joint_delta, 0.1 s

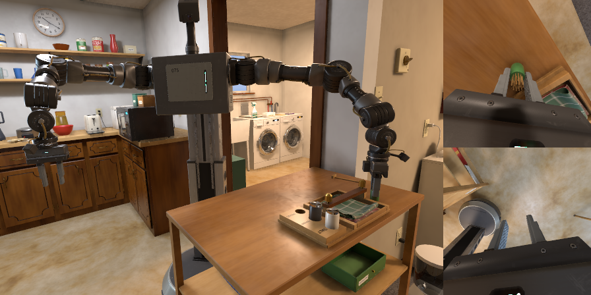R joints 97 39 -123 83 -63 9 -75, 569 -372 1005, 0 0 -100, 50 -86 0, 38. L joints 70 79 -115 63 -48 15 -21, 318 740 896, 0 0 -100, 98 -21 0, 28. Torso joints 883. Base. Camera 1255 338 1273, -96 -17 -21, -17 99 -4

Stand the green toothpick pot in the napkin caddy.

L513508503508485494495472 B500500500
